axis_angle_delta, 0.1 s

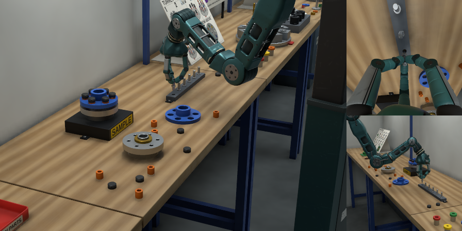R 520 -63 75, 0 0 -100, -90 44 0, 4, tips 0 -9 151, 10 6 152, -10 6 152. Base. Camera -645 1514 760, 55 -74 -39, -80 -60 1

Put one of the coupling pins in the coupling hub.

position: 0.0 0.0 0.0; rotation: -0.01 1.00 -0.09 0.4; gripper: 0.0; thumb: 0.0 1.1 -0.6; index: -1.6 -0.9 -1.0; middle: 1.6 -0.9 -1.0
base: 0.0 0.0 0.0
